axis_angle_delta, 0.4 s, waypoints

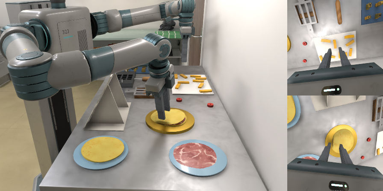R 616 -118 70, 0 27 -96, 0 96 27, 36. L 534 331 143, 0 0 -100, -38 92 0, 31. Camera 913 -831 478, -43 81 -41, 89 46 -2

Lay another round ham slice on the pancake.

right position: 10.8 -12.0 0.3; rotation: -1.00 0.01 0.01 11.1
left position: 0.0 0.0 0.0
